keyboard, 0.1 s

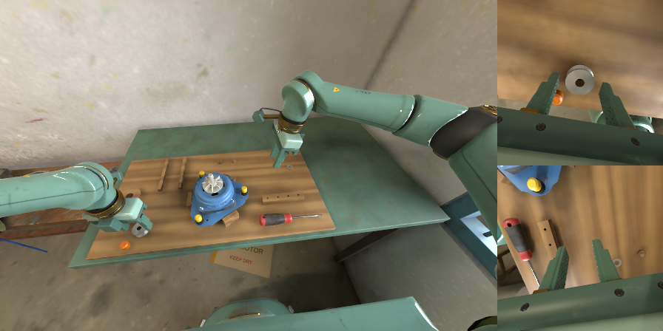R 84 379 357, -17 98 -2, -11 0 99, 34. L -322 475 182, -1 100 0, 100 1 4, 56. Base. Camera 522, 0 75 66, 100 0 0

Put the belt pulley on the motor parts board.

L> f5
